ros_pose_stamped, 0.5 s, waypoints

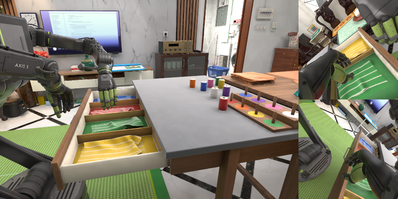R 265 -117 768, 0 0 -100, -9 100 0, 30, tips 15 24 124, 21 69 125, 4 69 125, -12 70 121, -28 71 109. L 440 -66 766, 2 -6 -100, -13 99 -7, 30, tips 15 -25 124, 21 -69 126, 4 -69 125, -12 -69 122, -28 -72 109. Base. Camera 554 -796 1041, 11 94 -33, 99 -12 -2
right_pose: {position: {x: 0.2655, y: -0.1171, z: 0.7679}, orientation: {x: -0.046, y: 0.999, z: 0.001, w: 0.000}}
right_gripper: {position: 0.0301}
right_thumb: {thumb_x: 0.0148, thumb_y: 0.0242, thumb_z: 0.1244}
right_index: {index_x: 0.0211, index_y: 0.0692, index_z: 0.1255}
right_middle: {middle_x: 0.0038, middle_y: 0.0693, middle_z: 0.1254}
right_ring: {ring_x: -0.0125, ring_y: 0.0697, ring_z: 0.1214}
right_little: {little_x: -0.0276, little_y: 0.0714, little_z: 0.1092}
left_pose: {position: {x: 0.4399, y: -0.0663, z: 0.7660}, orientation: {x: -0.064, y: 0.997, z: -0.033, w: 0.006}}
left_gripper: {position: 0.0296}
left_thumb: {thumb_x: 0.0148, thumb_y: -0.0247, thumb_z: 0.1244}
left_index: {index_x: 0.0211, index_y: -0.0691, index_z: 0.1256}
left_middle: {middle_x: 0.0039, middle_y: -0.0693, middle_z: 0.1255}
left_ring: {ring_x: -0.0125, ring_y: -0.0694, ring_z: 0.1218}
left_little: {little_x: -0.0277, little_y: -0.0719, little_z: 0.1094}
base: {forward: 0.0000, left: 0.0000, turn_left: 0.000}

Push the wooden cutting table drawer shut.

right_pose: {position: {x: 0.2647, y: -0.1166, z: 0.7681}, orientation: {x: -0.045, y: 0.999, z: 0.001, w: 0.000}}
right_gripper: {position: 0.0303}
right_thumb: {thumb_x: 0.0149, thumb_y: 0.0241, thumb_z: 0.1244}
right_index: {index_x: 0.0211, index_y: 0.0693, index_z: 0.1255}
right_middle: {middle_x: 0.0039, middle_y: 0.0687, middle_z: 0.1253}
right_ring: {ring_x: -0.0125, ring_y: 0.0698, ring_z: 0.1214}
right_little: {little_x: -0.0274, little_y: 0.0708, little_z: 0.1092}
left_pose: {position: {x: 0.4387, y: -0.0660, z: 0.7665}, orientation: {x: -0.064, y: 0.997, z: -0.033, w: 0.006}}
left_thumb: {thumb_x: 0.0150, thumb_y: -0.0251, thumb_z: 0.1242}
left_index: {index_x: 0.0211, index_y: -0.0695, index_z: 0.1256}
left_middle: {middle_x: 0.0039, middle_y: -0.0686, middle_z: 0.1253}
left_ring: {ring_x: -0.0128, ring_y: -0.0689, ring_z: 0.1217}
left_little: {little_x: -0.0277, little_y: -0.0721, little_z: 0.1094}
base: {forward: -0.0655, left: 0.0254, turn_left: 0.061}
